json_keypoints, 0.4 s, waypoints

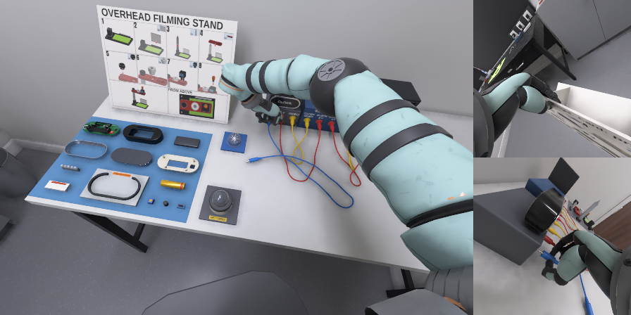R 589 -260 831, 6 -15 -99, -51 -86 10, 2, tips 14 28 90, 16 48 91, 6 38 53. L -129 631 768, 0 -1 -100, 0 -100 1, 0, tips -1 -44 99, 17 -35 100, 4 -50 106. Base. Head -14 46. Camera 153 -18 1321, 55 -17 -82, -24 -97 4
{"right": {"points": [582.6, -242.1, 949.7, 594.8, -250.9, 830.2, 583.8, -269.4, 832.4], "thumb": [14.1, 28.3, 90.2], "index": [15.9, 47.6, 91.1], "middle": [5.7, 37.5, 53.1]}, "left": {"points": [-128.3, 632.5, 887.7, -128.7, 621.1, 767.8, -128.6, 641.1, 767.6], "thumb": [-1.4, -43.8, 99.3], "index": [17.2, -35.3, 100.0], "middle": [3.9, -50.2, 106.4]}, "base": [0.0, 0.0, 0.000], "head": [-0.250, 0.798]}

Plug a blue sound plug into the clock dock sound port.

{"right": {"points": [590.2, -245.5, 949.6, 602.3, -255.1, 830.2, 592.2, -272.2, 832.2], "thumb": [15.3, 33.6, 87.7], "index": [16.6, 42.3, 88.7], "middle": [5.7, 37.5, 53.0]}, "left": {"points": [-128.4, 631.7, 888.2, -129.0, 620.4, 768.3, -128.9, 640.4, 768.1], "thumb": [13.7, -57.8, 94.3], "index": [16.8, -33.2, 99.1], "middle": [3.7, -40.1, 101.4]}, "base": [0.0, 0.1, 0.000]}
